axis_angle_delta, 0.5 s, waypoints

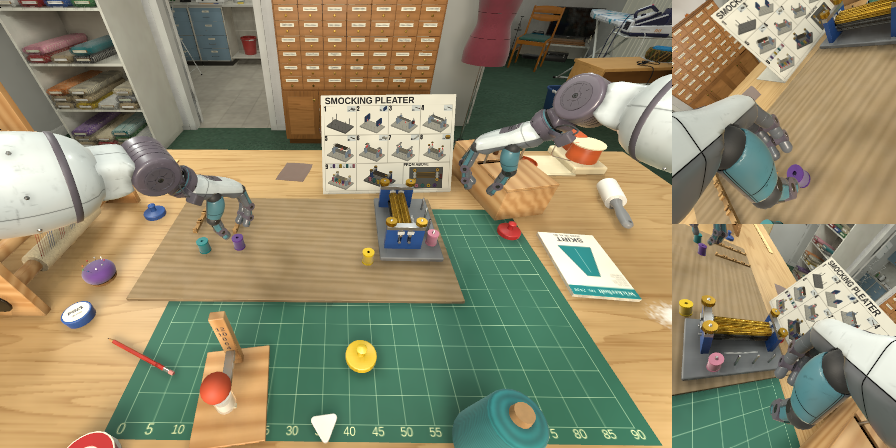R 818 -358 164, 1 0 -100, 64 76 1, 31, tips 21 32 153, 34 83 155, 9 84 154. L 755 253 83, 0 -1 -100, -87 50 0, 36, tips 22 -30 153, 34 -87 154, 9 -86 154. Base. Head 0 41. Camera 193 0 584, 75 0 -66, 0 -100 0

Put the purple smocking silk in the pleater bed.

right position: 0.0 0.0 0.0; gripper: 3.1; thumb: -0.1 -0.1 0.0; index: 0.0 0.1 0.0; middle: 0.0 0.0 0.0
left position: -0.1 0.1 -1.8; gripper: 2.8; thumb: 0.0 -0.8 -0.1; index: 0.0 0.4 0.0; middle: 0.0 0.4 0.0
base: 0.0 0.0 0.0
head: 0.0 0.1
